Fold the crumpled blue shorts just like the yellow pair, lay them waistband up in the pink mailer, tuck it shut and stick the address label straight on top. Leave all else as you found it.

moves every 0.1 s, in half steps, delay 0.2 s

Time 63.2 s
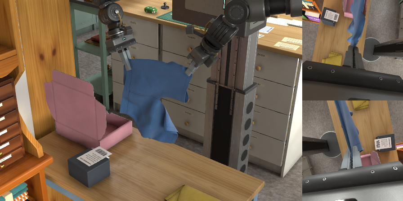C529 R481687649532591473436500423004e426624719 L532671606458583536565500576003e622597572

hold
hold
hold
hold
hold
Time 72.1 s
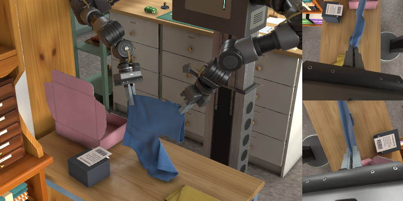C529 R483723646518589459428483432004e431650721 L527704599453583530572517567003e615618570

Re522552513
Re525552512
Re529552508
Re527544506
hold
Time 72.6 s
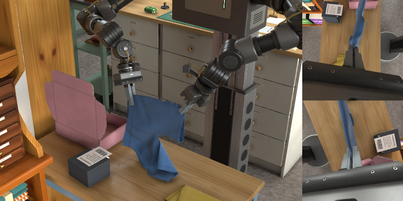C529 R483723646518589458428483432004e437663725 L527704599453583530572517567003e615618570

hold
hold
R501504504 L503504505
R502510510502500498500e495496507 L506510511499498496500
R506516517505498497500e488490510 L507516519499498492500
R507520521505498495500e492496513 L508518526498498488500
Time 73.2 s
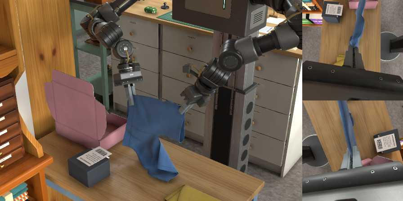C529 R483723646518589458428483432004e440669726 L527704599453583530572517567003e615618570

R507522523505498493500 L508522528498498486500
R506524525505498493500 L508522528496498485500
R507524523505498495500 L508522528498498488500
R507522523505498495500 L510522526498496488500
R507522523505498495500 L513524524498496488500
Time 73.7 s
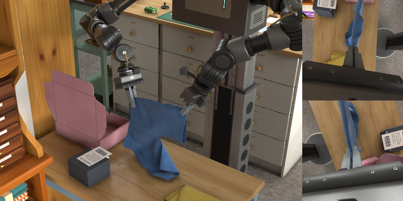C529 R484729651523590463429489431004e439669730 L529710606461588528572510569003e609619570

R508522526507498495500 L511522524498498488500
R508524526507498495500 L510522526498498486500
R506524525505498495500 L510522526498498486500
R505524523505498495500 L510520526498498490500
R507522521505498497500 L512520526495498491500e469504507
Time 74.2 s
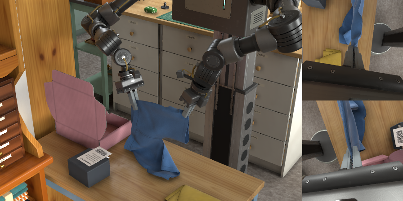C529 R486735658527591468430496429004e440672734 L532716612471592525571503571003e600621571

R509520518504498501500 L513524522495496493500e471506508
R509518518504498503500 L515524520495496493500
R509520518503498505500 L515524522495498493500
R507520517503496505500 L515524520495498495500
R507522517 L515524520495498495500
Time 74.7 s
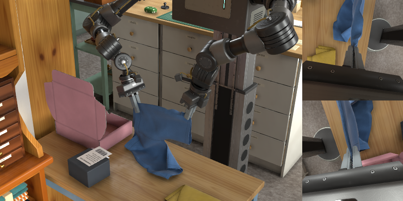C529 R488741663529591472431500428004e441674737 L534722619478595522569500572003e593623573

R509522518504498503500 L513524520497498495500
R509522518504498503500 L513524520495498495500
R509520518503496505500 L513524518495496495500
R509520518 L513524520495496493500
R509520518502498502500 L513524520495498493500
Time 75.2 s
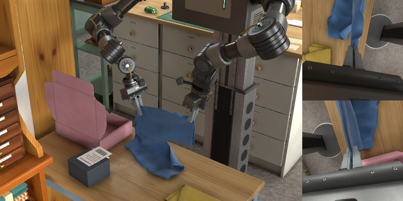C529 R490747667527593475433500426004e443676738 L538729624482597517568500574003e588628575

R509520518504498503500 L513522520495498495500
R510522516503498505500 L515524522495498495500
R509522518503496505500 L515524520495498495500
R509522518 L513522518495496495500
R506518515502498502500 L512518516497496495500
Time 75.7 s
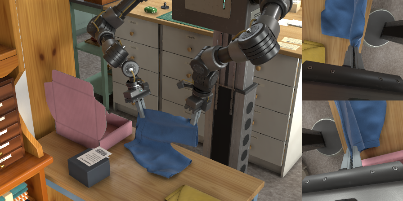C529 R493753672525594478434500425004e445679740 L541735630486598512566500575003e581634578

R504512511 L508512513499498496500
R503506507 L505506507498500498500
hold
hold
hold
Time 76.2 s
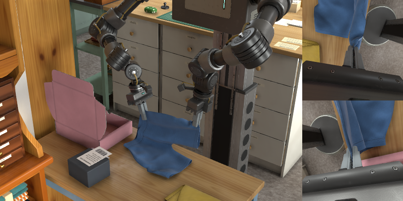C529 R495757675524595479436500424004e447681741 L544739633489599509564500577003e577638581

hold
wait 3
R498500498502500500500 L497502495502500498500
R496500497504502499500 L493504493506502499500
R493502495504502499500 L490506488510502500500
R491504493504504499500 L486508484512502500500e517498493
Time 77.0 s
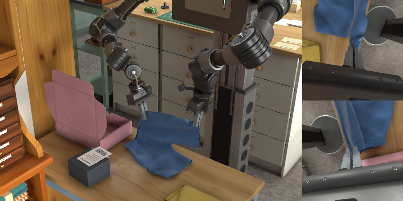C529 R494757675524595480435500424004e447681741 L544739633490599510564499577003e577638581

R491504491506504499500 L484508483512504498500
R491504491507504497500 L484508483512504498500
R491504493507504497500 L486508484514504498500
R491504495506506499500 L486508484514504500500
R493502495506506499500 L484508485514504500500
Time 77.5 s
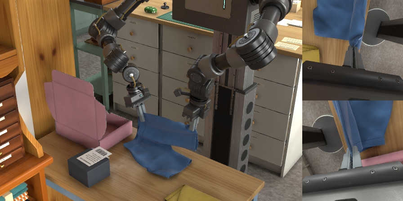C529 R492758673525595483433505426004e447680737 L540742629491598520567490574003e581638579

R493504495507504497500 L484508483512504498500
R491504495505504497500 L484508483512504498500
R489504492505504497500 L482508483512504500500
R491504493506506499500 L484508483514502500500
R493504493506506499500 L486508484514502498500
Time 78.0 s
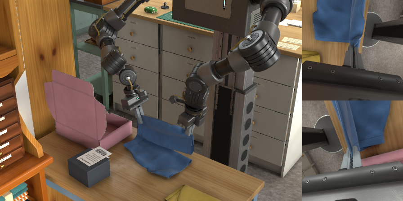C529 R490759671526596487430510430004e447680734 L536744625493594533569481570003e583639579

R493506495506504499500 L486512484512502498500
R493506493505502497500 L486514488510502498500
R491508495504502499500 L487516490509502497500
R489508494506504499500 L489518490509502495500
R491508495506504499500 L490518488509502495500
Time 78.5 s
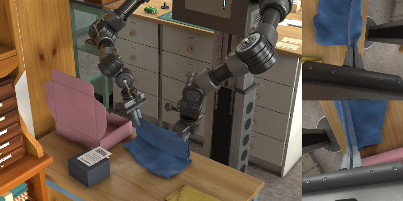C529 R488760669527596491427514433004e448680730 L532746621495590543570473566003e581642580

R493508493506502499500 L488516488509502497500
R493508493506502499500 L486516488509502497500
R493508495506502499500 L486518488509502497500
R491508495504502499500 L486518488509500497500
R491506493504502499500 L486518488507500497500
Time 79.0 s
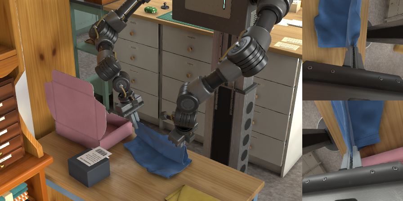C529 R486763667529596495426519436004e449680726 L529751618499586552571464561003e575646585

R491506491504504499500 L486518488509502495500
R491508493506504499500 L488518488509502495500
R493510495506502499500 L488518488509500497500
R495508493506502499500 L489516490509500497500
R495506495 L489512492507502497500
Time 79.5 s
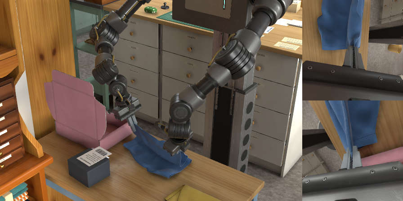C529 R483765665530595499424523439004e450679722 L525756614502581558570457557003e567652592

R494502497502502498500 L491508495504502499500
L494504497
hold
R500500498
hold
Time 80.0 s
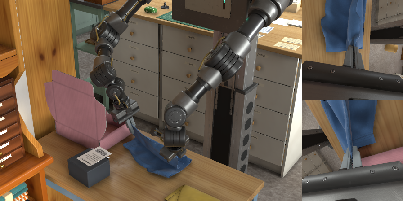C529 R482766664531595502424526440004e451679718 L522759613504578563570453554003e560658600

hold
hold
hold
Re494502499 Le503498492
Re492506501 L502498500e504498484
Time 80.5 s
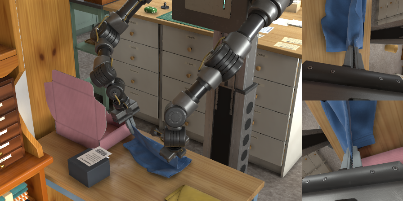C529 R482766664531595502424526441004e451679718 L522759612504578563570453554003e560658600

R500498500e492512501 Le507500481
Re491516503 Le507500481
R500498502e490520502 Le507502479
Re488522502 Le510502477
Re488524500 Le512506475
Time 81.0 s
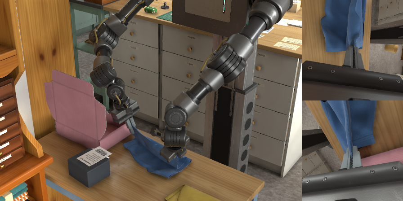C529 R482766664531595501424526440004e449681719 L523759612504578562570453554003e562658596

Re488526498 Le512506475
Re488524498 L500498500e511508479
Re488524498 Le511508479
Re486522496 Le511508481
Re483516493 Le511510483
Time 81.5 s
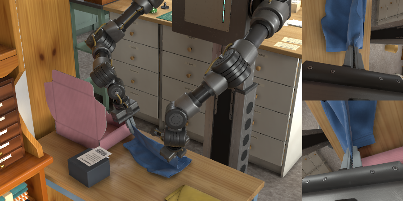C529 R482766664531595501424525440004e446687719 L522759612504578562570453554003e565659590

Re479508493 Le510510485
Re479506491 Le508512485
Re479506493 Le510512485
R500500500e483510493 L500500500e510512487
R500500500e485512494 Le510512489
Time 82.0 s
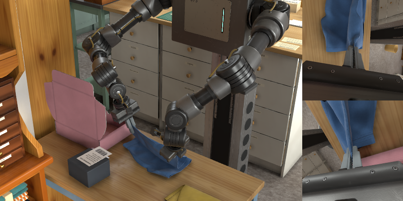C529 R482766664531595501424525440004e442691718 L522759612504578562570453554003e569662585

Re487510492 Le507510491
Re491506495 Le505508493
R500500500e493502495 L502500500e503506496
Re496502497 L502502500
hold
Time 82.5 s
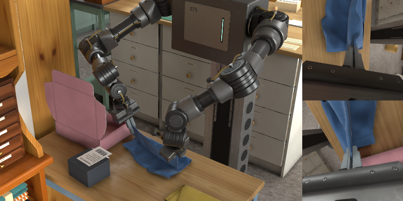C529 R482766664531595502424526440004e438693717 L522759612504578562570453554003e571664582

hold
hold
R500504500502500500500 L500504500502500498500
R498506498e497490491 L498506498
R499506496502500498500e496486489 L497512493504500499500
R497506495502500498500e498488490 L495516491505500497500
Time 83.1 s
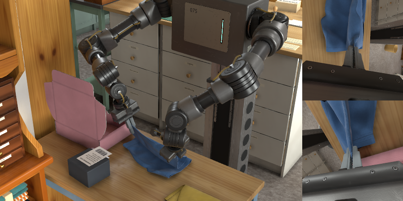C529 R482766664531595502424526441004e437694716 L522759612504578563569453554003e571665582

R497508495504500499500e500490488 L493518493505500497500
R495508495504502499500e500488486 L493516495505500497500
R495508495e500488486 L495516495507500497500
R495508495504500501500e502488486 L495516491
R497508495504500499500e502490484 L493518491505500497500
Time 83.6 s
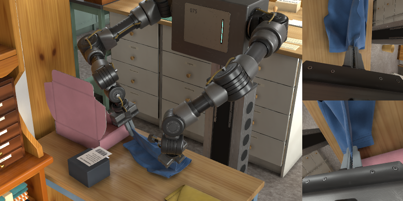C529 R481768663532595505424528441004e437690713 L521763611505575566568449552003e566669586

R497508495e500488486 L493518491505500497500
R495508495504500499500e502490484 L493516493505500497500
R495506495e502492486 L493516493505498497500
R497506495504502501500e502490486 L495516493505498497500
R497508495504502501500e502488488 L495516491506500499500
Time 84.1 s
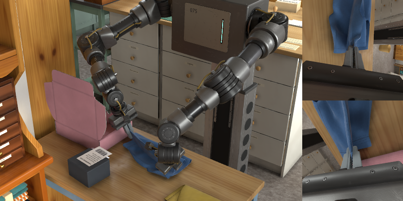C529 R480771662532594508424531443004e437687709 L519767608508571570567444549003e559675592

R495510493504500499500e504490484 L495518493506500499500
R495510495e504492484 L495516493505500497500
R495506495502500498500e502488488 L495512495
R496502497e502490490 L496508497502500498500
hold
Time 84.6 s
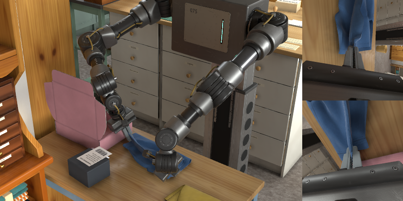C529 R479773660533594511424533444004e438685705 L518772606509567573565440547003e554683600

R500500500
hold
hold
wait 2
Le505496493
L502502500
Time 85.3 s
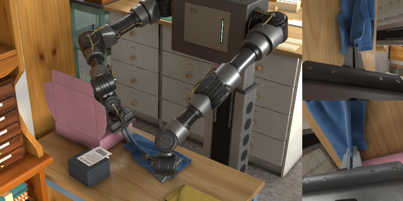C529 R478773660533594511424534444004e438684704 L517773606509567574565439546003e553686602

hold
L500500500
hold
hold
R500500500502500500527 L500500500500500500523
hold
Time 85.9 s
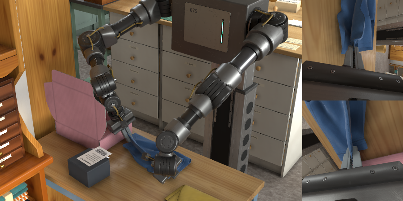C529 R478773660533594511424534444004e438684704 L518773606509566574565439546003e554685601

hold
hold
hold
hold
hold
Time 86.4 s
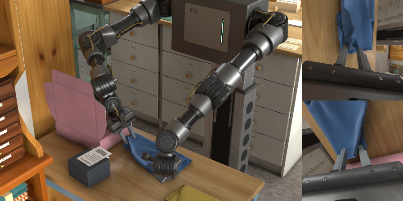C529 R478773660533594512424534445031e439684704 L518773606509566574565439546026e554686602

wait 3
R499498496497500504515 L501498496497498504514
R495494493495500509500e494484499 L500496490493496505500
R490492488492500513500e490472497 L498492484489496508500
R488492486489498517500e492476497 L499488482486494510500
R486492486489498519500e494482501 L499486480484492510500
R488490488489498519500 L499484482484494510500
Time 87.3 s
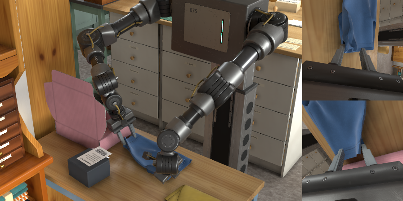C529 R477773658528596509422528444046e438681703 L517772604505570571566444550040e556682597

R489484490490498515500 L500478486481496507500
R495478493490498513500 L503472490479496503500
R499474496492498511500 L505468491480496501500
R498472498492498511500 L505468491480496501500
R498472498492498511500 L507468491480496501500
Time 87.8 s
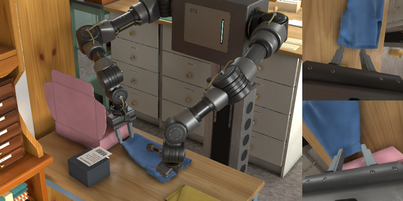C529 R474769655514599499421510440046e436677704 L517767600497581559566458562040e567671586

R500474498495498509500 L507466495480496501500
R502476500497498506500e497478495 L509470507480498499500
R505478505499498504500e497470491 L511476520482500497500
R508478511502498502500e500472490 L512476526484500498500
R508478513504498503500e500472490 L514476528484500498500
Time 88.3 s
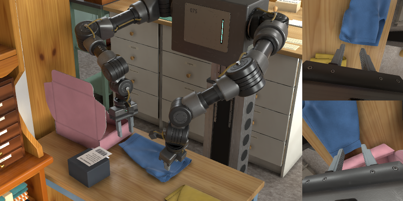C529 R474762655505600494421500438046e435672703 L519759599495591542564471571040e576661579

R508478511e500470490 L516478529484500498500
R507478509502500502500e502470488 L516478531484502498500
R506480511504500503500e502468488 L512478530484502500500
R506480513e502468490 L511478532484502498500
R508478511502498502500e503476490 L512476530484500498500
